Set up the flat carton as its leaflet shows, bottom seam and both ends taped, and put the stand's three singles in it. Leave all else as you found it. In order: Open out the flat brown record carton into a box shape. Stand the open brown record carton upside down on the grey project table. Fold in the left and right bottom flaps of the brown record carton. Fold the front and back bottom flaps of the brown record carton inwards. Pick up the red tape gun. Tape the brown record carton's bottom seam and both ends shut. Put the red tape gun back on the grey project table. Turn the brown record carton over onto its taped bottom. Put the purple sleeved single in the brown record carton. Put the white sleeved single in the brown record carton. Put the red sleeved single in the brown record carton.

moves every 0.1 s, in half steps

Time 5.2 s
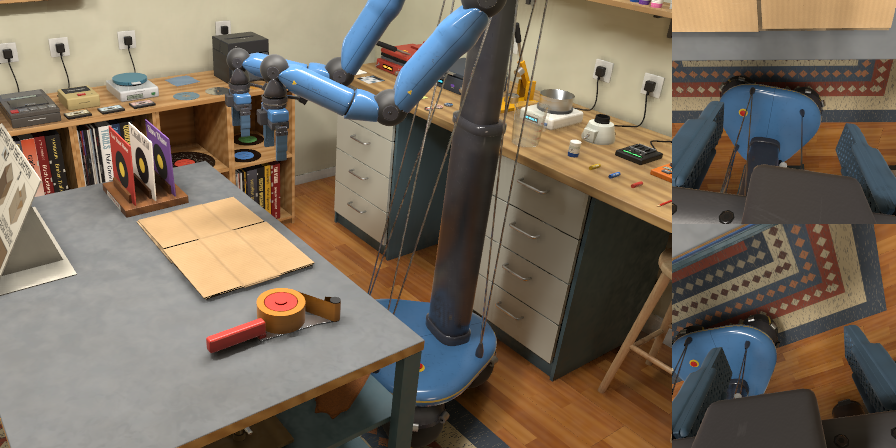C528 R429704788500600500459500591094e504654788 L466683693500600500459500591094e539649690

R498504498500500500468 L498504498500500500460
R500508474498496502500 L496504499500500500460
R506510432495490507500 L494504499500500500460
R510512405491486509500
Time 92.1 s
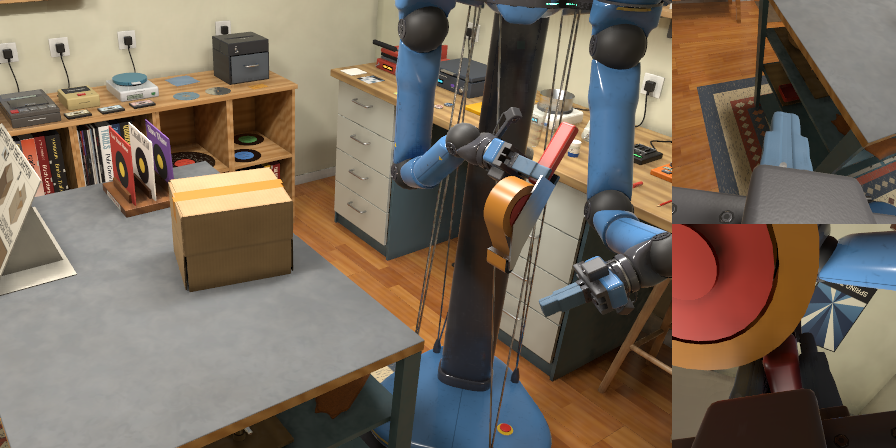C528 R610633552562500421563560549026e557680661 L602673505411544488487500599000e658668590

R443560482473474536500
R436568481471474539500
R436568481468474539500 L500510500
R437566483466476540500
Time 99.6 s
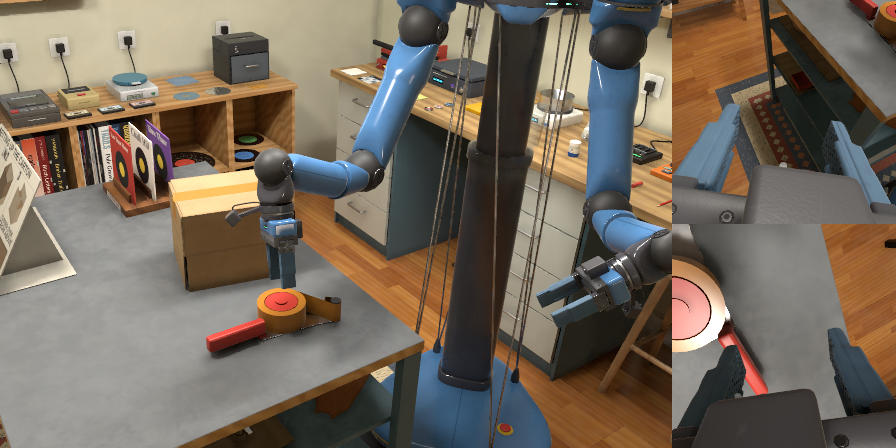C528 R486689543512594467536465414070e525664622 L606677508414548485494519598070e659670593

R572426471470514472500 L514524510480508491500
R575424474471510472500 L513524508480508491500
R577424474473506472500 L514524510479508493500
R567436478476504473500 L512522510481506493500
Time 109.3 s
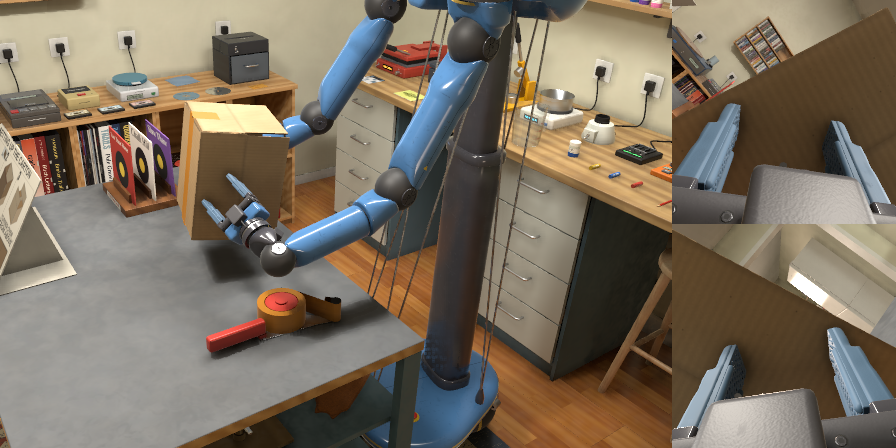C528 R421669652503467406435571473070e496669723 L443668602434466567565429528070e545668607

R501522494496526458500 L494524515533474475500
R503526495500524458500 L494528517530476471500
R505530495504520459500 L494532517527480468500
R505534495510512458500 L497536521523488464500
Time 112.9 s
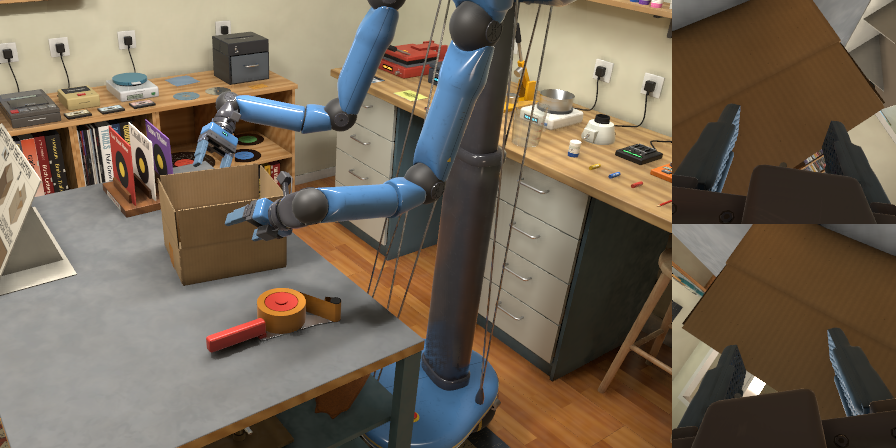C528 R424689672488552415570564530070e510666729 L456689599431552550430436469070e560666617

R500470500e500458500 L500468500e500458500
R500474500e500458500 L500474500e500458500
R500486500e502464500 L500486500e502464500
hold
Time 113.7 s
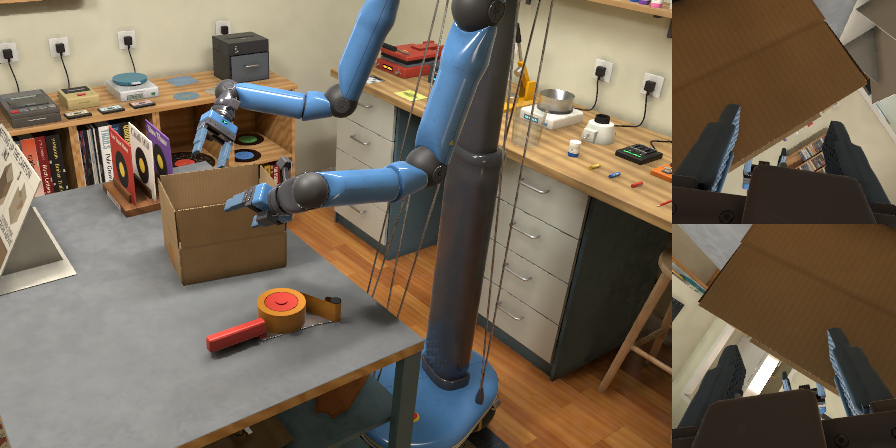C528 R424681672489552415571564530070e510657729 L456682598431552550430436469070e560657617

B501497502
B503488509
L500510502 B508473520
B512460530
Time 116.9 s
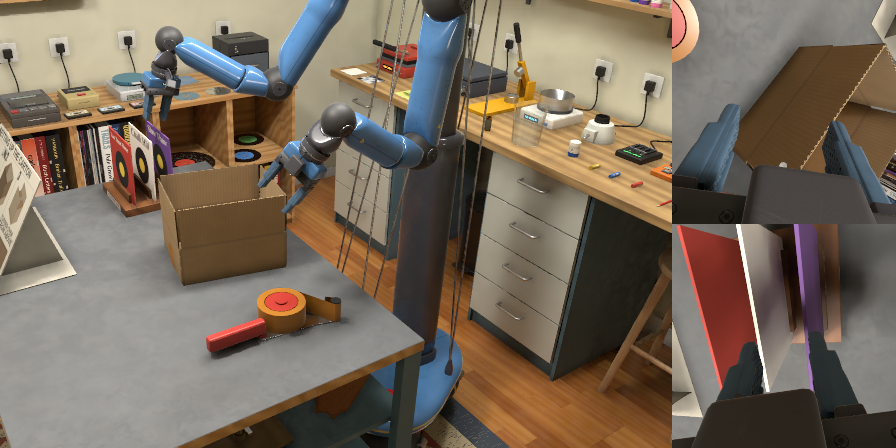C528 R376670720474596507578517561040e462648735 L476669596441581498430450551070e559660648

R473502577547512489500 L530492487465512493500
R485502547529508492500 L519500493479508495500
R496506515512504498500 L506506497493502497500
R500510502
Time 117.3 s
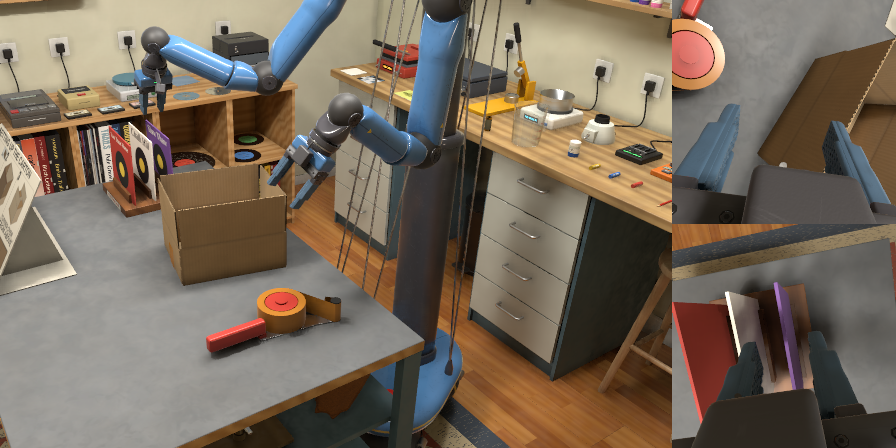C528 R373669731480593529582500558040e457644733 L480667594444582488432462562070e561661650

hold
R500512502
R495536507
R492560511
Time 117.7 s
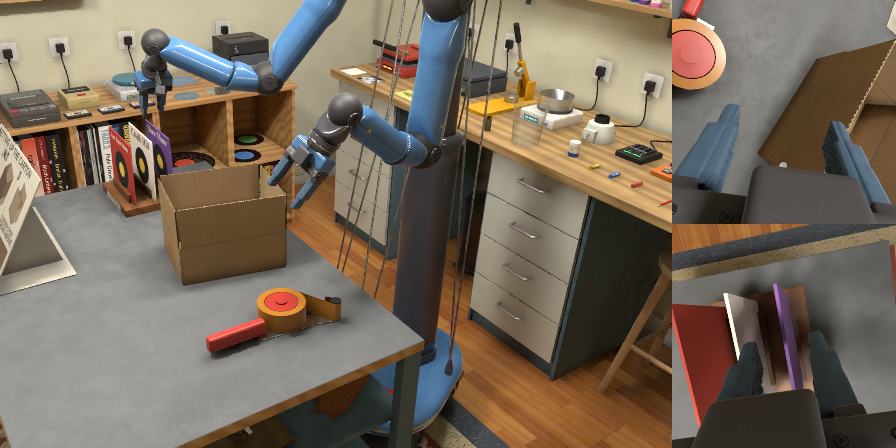C528 R372672731480593530582499557040e457644734 L480667594444582488431462562070e561661650

R491564509
R493558507
R496550503
R500542500
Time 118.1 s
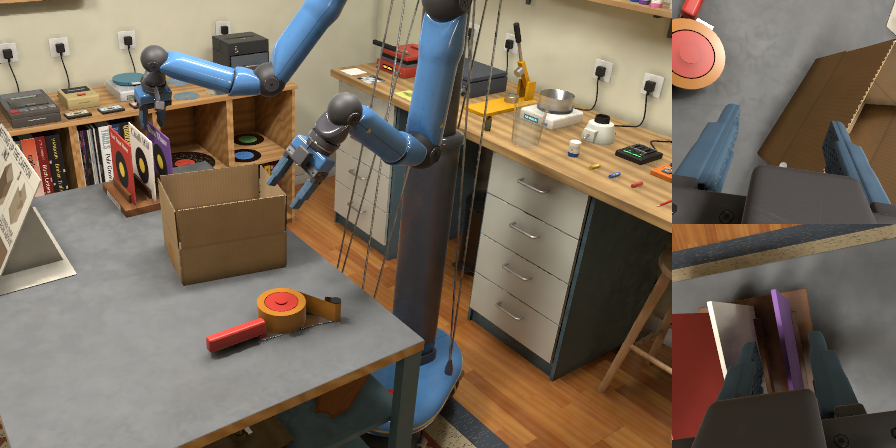C528 R371683733480593530582499557040e458645735 L480667594444582488431462562070e561661650

R502528500
hold
hold
hold
hold
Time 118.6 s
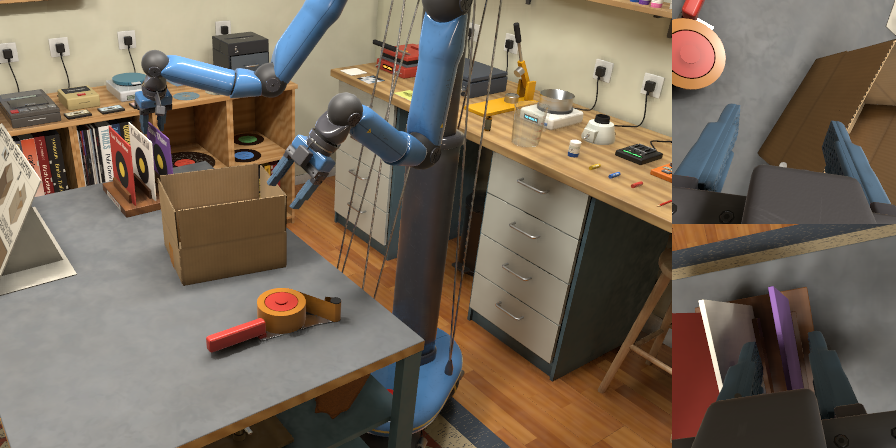C528 R371685733480593530582500557040e459646735 L480667594444582488431462562070e561661650

hold
R500508502
R498508502
hold
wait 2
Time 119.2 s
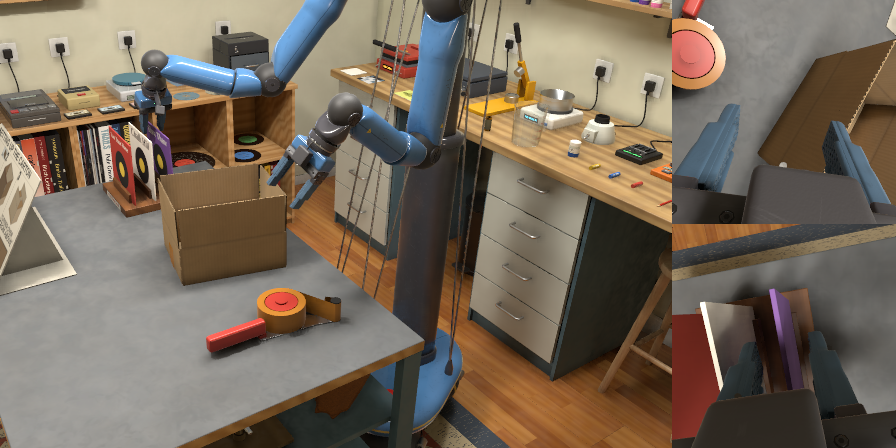C528 R371685733480593530582500557040e459645735 L480667594444582488431462562070e561661650

R500510500500500498460
hold
hold
hold
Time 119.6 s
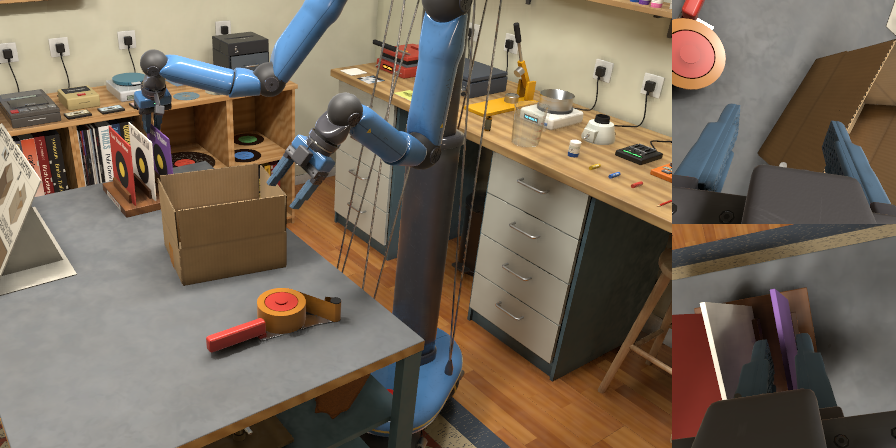C528 R370685733480593530582499557014e458645735 L480667594444582488431462562070e561661650

hold
hold
hold
hold
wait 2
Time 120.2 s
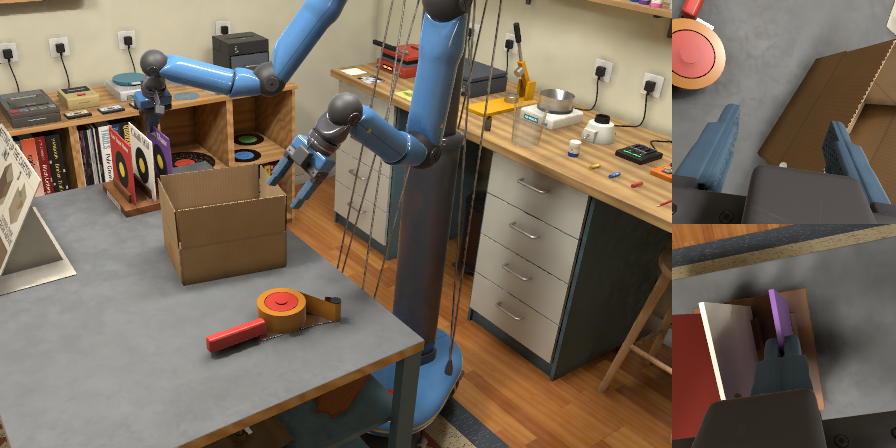C528 R371685733481593530582498558003e458645735 L480667594444582488431462562070e561661650

R502486500498500502500
R504460497
R505442495500496502500
R511436492507490505500
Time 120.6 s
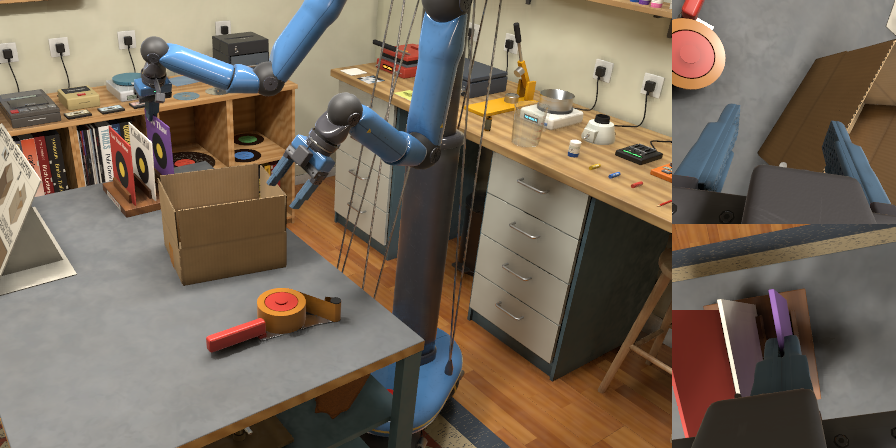C528 R371674732479593530580499560003e458645734 L480667594444582488431462562070e561661650

R530446483516478510500
R548460472526466514500
R557466463531458516500
R556466457530456514500
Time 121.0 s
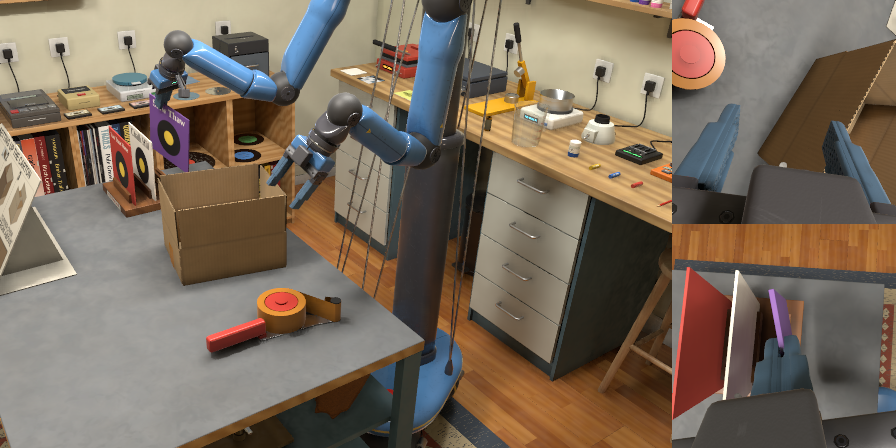C528 R382662726460583538562494578003e469650731 L480667594444582488431462562070e561661650

R552468454530454510500
R551470450528454508500
R550474446527454506500
R550476442527452506500
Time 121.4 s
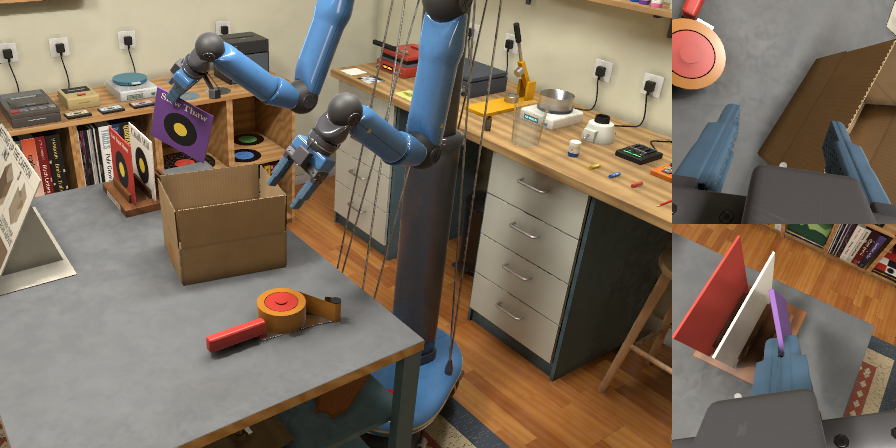C528 R393654714441572537532478592003e482655730 L480667594444582488431462562070e561661650

R550476440525452504500
R551478436523452503500
R550478432522450501500
R550478428520448501500
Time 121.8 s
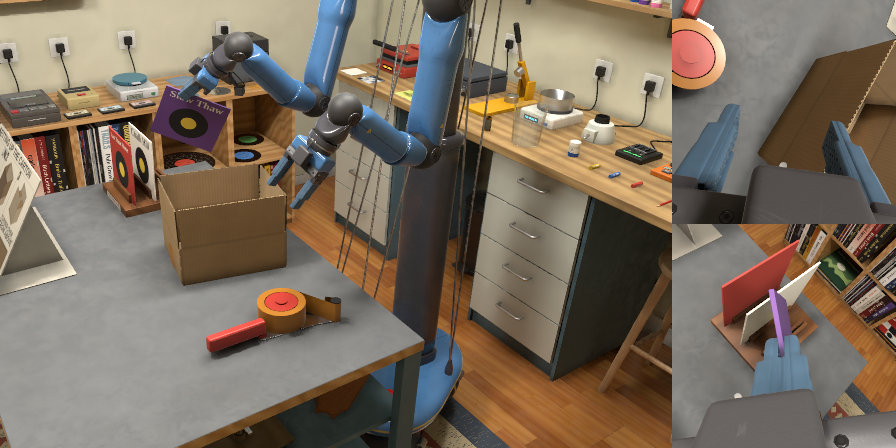C528 R404646699428565524497462592003e491658730 L480667594444582488431462562070e561661650

R549480424520448501500
R549482422520450499500
R547488422518450497500
R545492420516448498500
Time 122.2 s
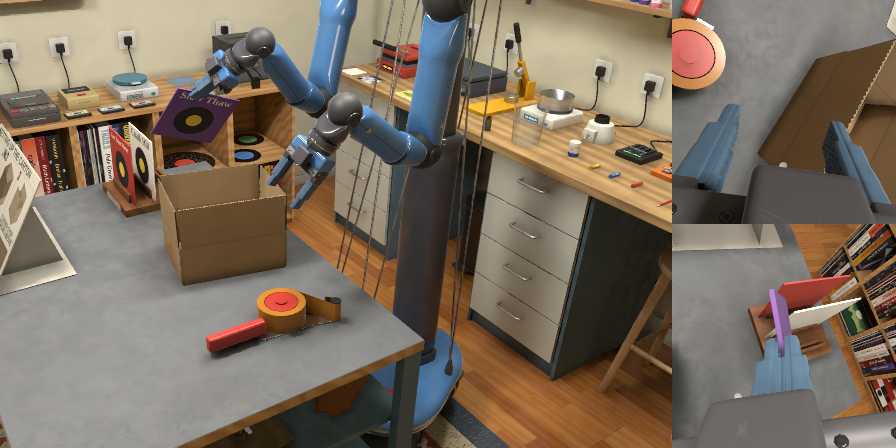C528 R415641682423563504462449578003e495658729 L480667594444582488431462562070e561661650

R545494420516446498500
R545494420516446498500
R542496417516448498500
R540498415514448498500
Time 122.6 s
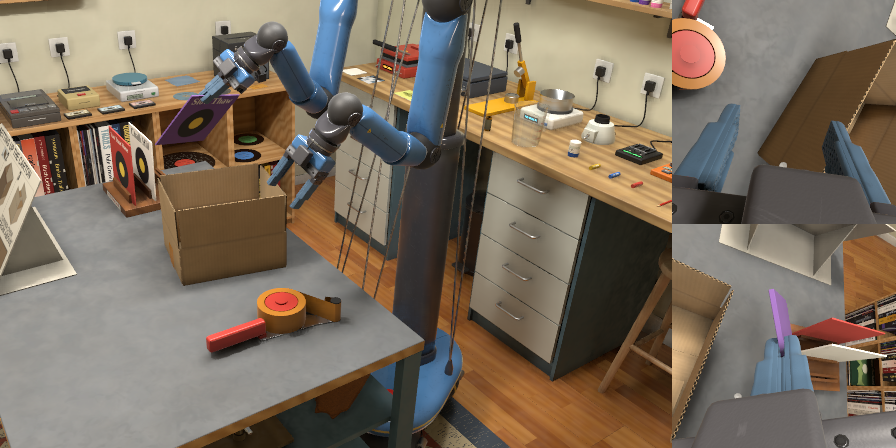C528 R424638664427565482436442550003e495657725 L480667594444582488431462562070e561661650

R540500415514446498500
R542500417514446498500
R540502417514446498500
R538506417512446498500
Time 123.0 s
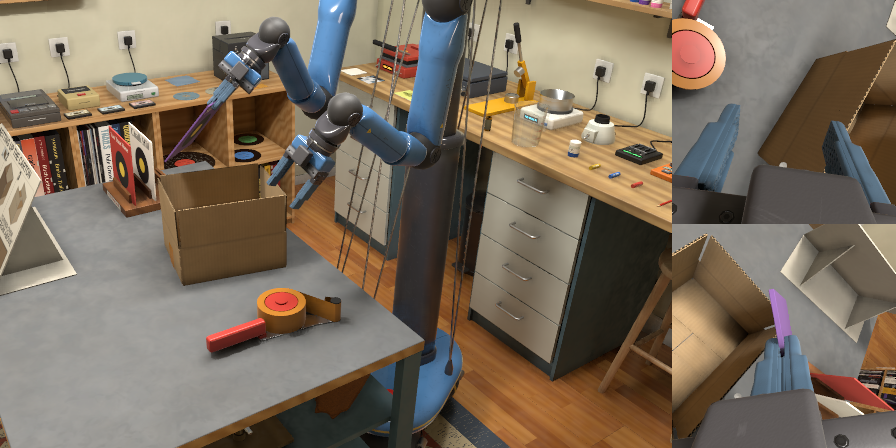C528 R433636646440570461422439513003e494655718 L480667594444582488431462562070e561661650

R536508420512448496500
R536510420514448496500
R535510422514446498500
R534510428512450498500
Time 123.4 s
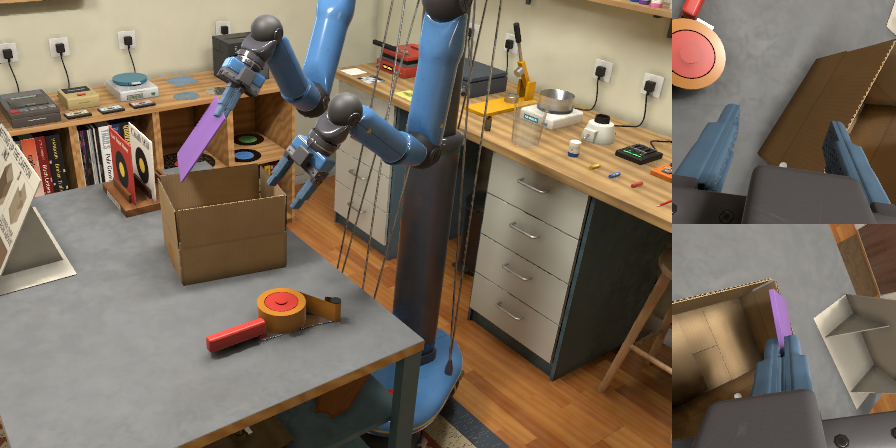C528 R441636628460575448423442475003e490651710 L480667594444582488431462562070e561661650

R520510457506470497500
R506510487502490498500
R500510502500498500500
hold
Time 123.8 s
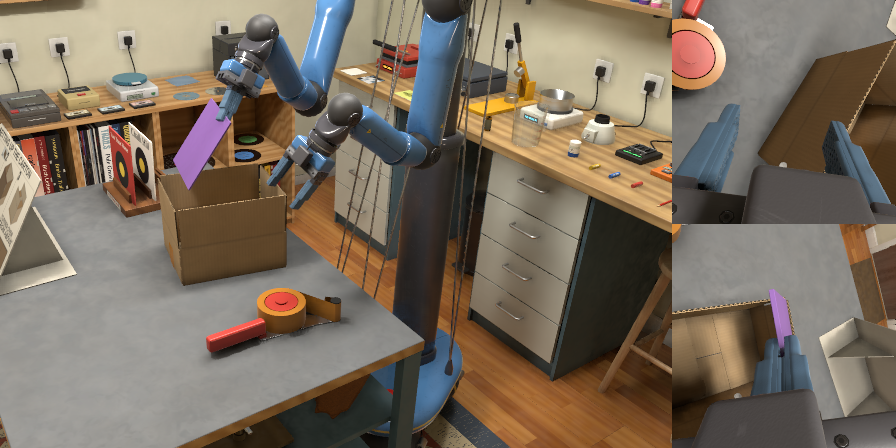C528 R443636624465577446425443467003e488649707 L480667594444582488431462562070e561661650

R500514502
R496546501
R494582499502502498500
R490596498
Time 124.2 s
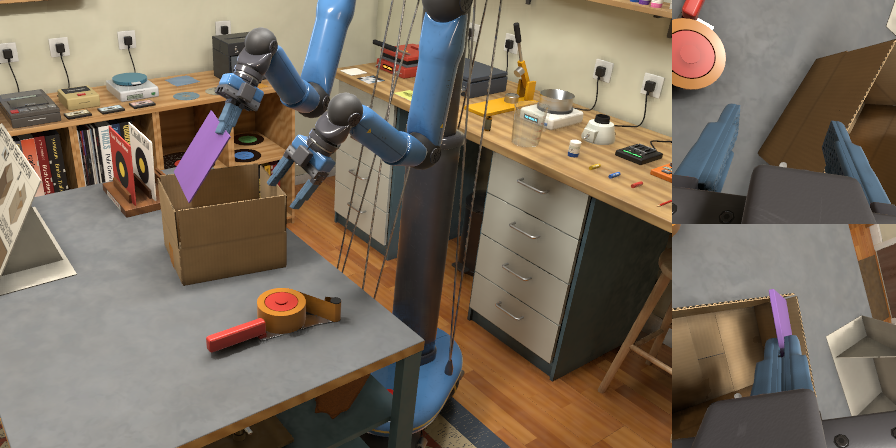C528 R442647624466577447424444467003e490651711 L480667594444582488431462562070e561661650

R486594498501500496500
R481592497503500493500
R477590493503500493500
R477590493503500493500
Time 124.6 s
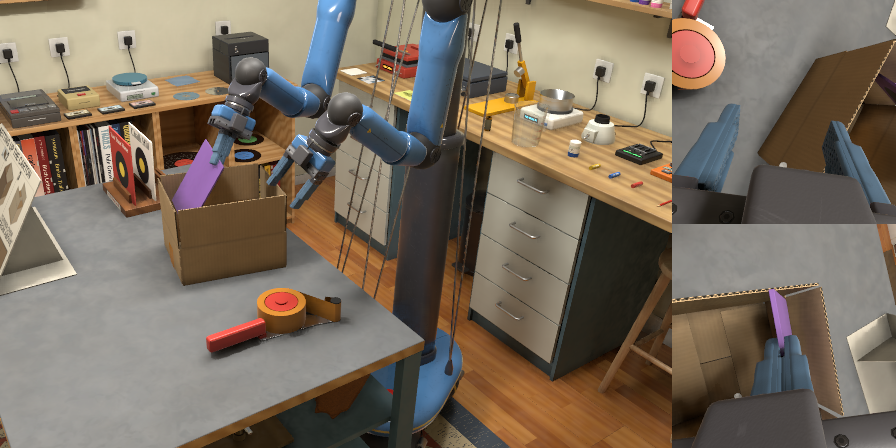C528 R437665623470580448422448466003e491654716 L480667594444582488431462562070e561661650

R479588493503500493500
R483578493501500496500
R487570494502500498500
R489568496502500498500
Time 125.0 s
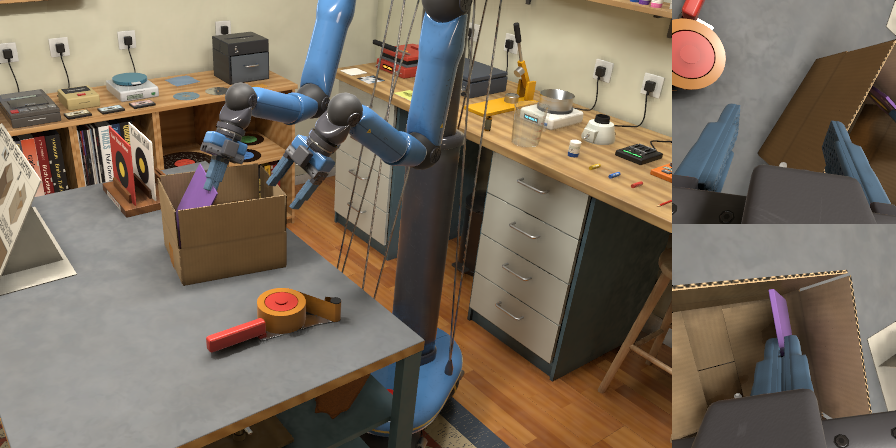C528 R434681621473582449420451465003e490654717 L480667594444582488431462562070e561661650

R491564495502500498500
R493556495
R495546497500500498500
R498538498
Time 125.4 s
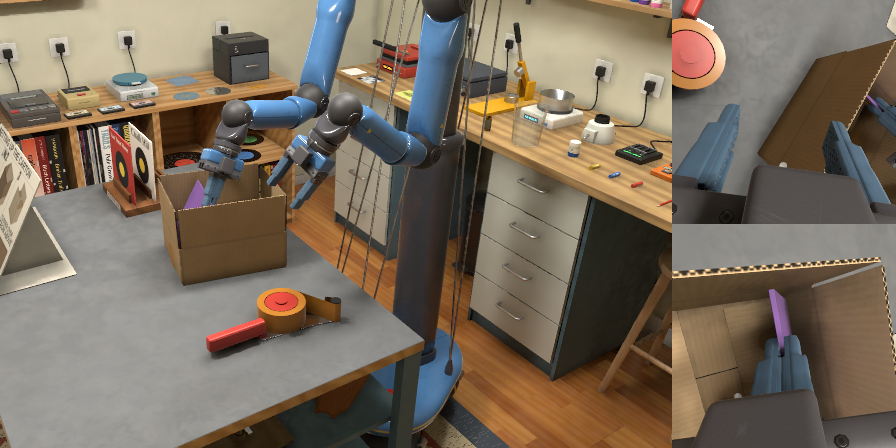C528 R432690620474582450419453465003e489654717 L480667594444582488431462562070e561661650

R498530500
R500520500
R500514500
hold
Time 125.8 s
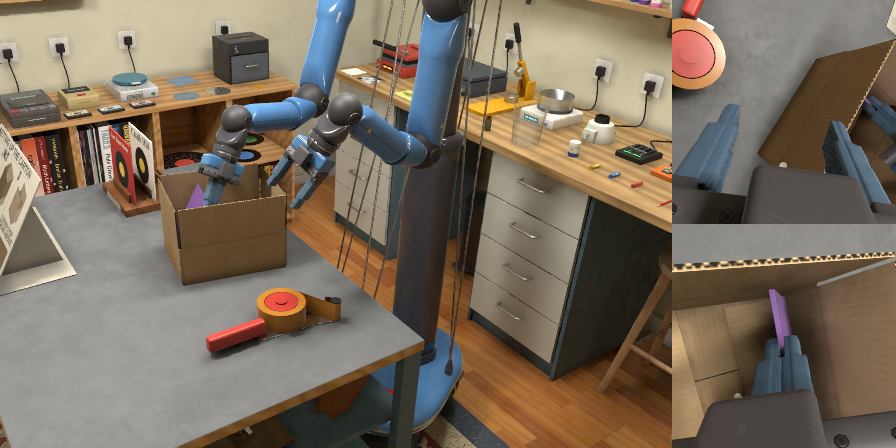C528 R432693620474582450419453465003e489654717 L480667594444582488431462562070e561661650

hold
R500508500500500500540
R500508500500500500540
R500508502500500500540
R500508502500500500540
R500510500500500500540
R500510500500500500540
R500508500500500500540
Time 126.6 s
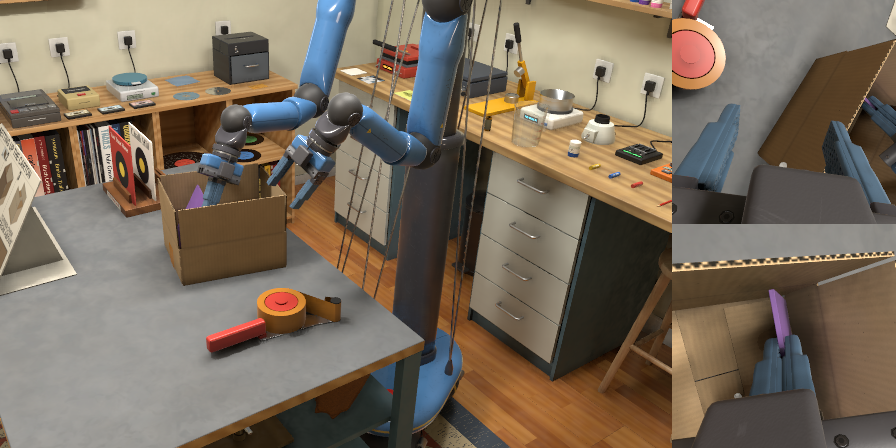C528 R432693620474583450419453465011e489654717 L480667594444582488431462562070e561661650

R500508500500500502540
R500510500500500502530
hold
hold
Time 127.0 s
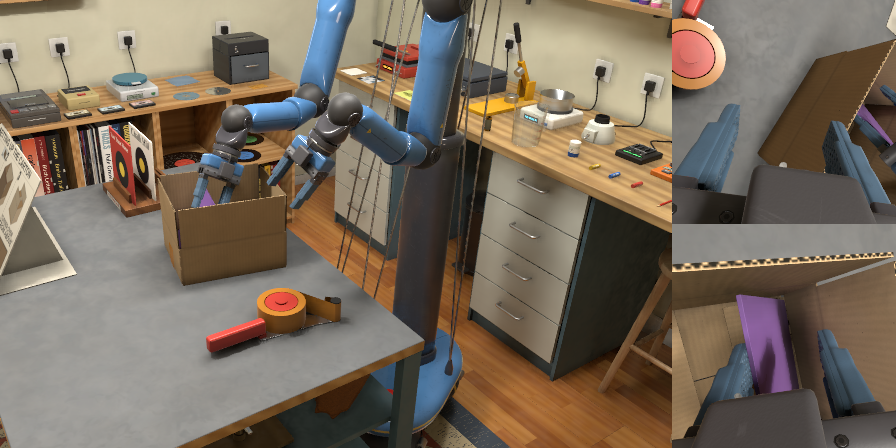C528 R432693620474582450419453465056e489654717 L480667594444582488431462562070e561661650

hold
hold
R500520500503504504500
R502530502507506507500
R515540506514506502500
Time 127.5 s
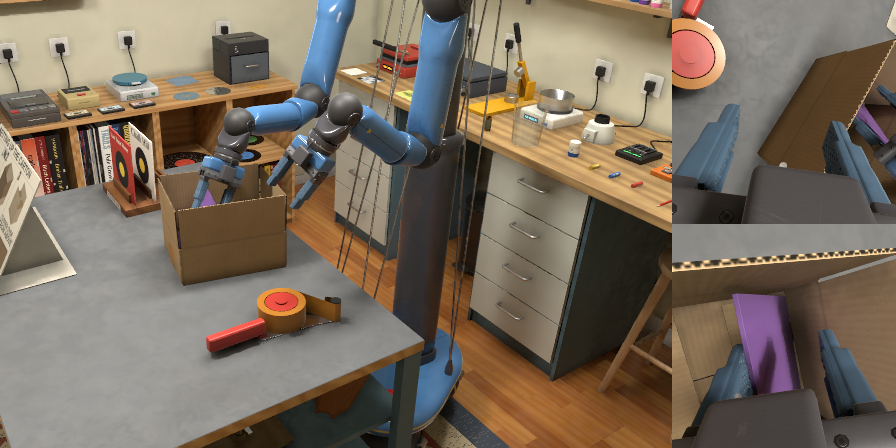C528 R432695620470583453420452465056e490654717 L480667594444582488431462562070e561661650

R528546512519508495500
R535550515523508490500
R535554515523508490500
R532556513519506491500
